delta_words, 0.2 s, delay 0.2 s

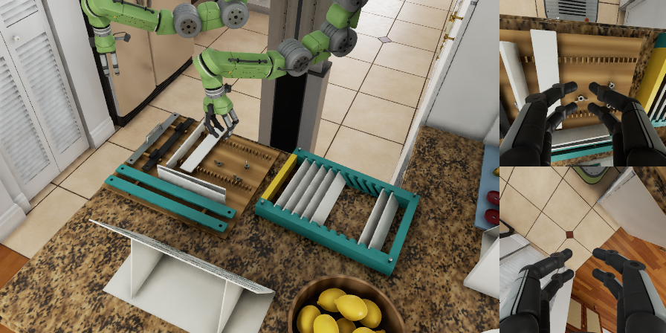R -492 912 1370, 0 100 0, 29 0 -96, 29, tips 18 -23 147, 18 23 147, -18 23 147, -18 -22 146. L -58 941 1063, 16 98 -8, 89 -18 -43, 16, tips 18 16 147, 18 -16 146, -18 -16 146, -18 16 147. Base. Camera 1053, 2 72 69, 100 -3 0

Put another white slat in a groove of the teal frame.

R right 0 tipaway 0i500500500m500500500r500500500 L left 92 down 3 away 45 tipaway 4 ccw 1 tipleft 8 open 1t500500500i500500500m500500500r500500500 B500500500
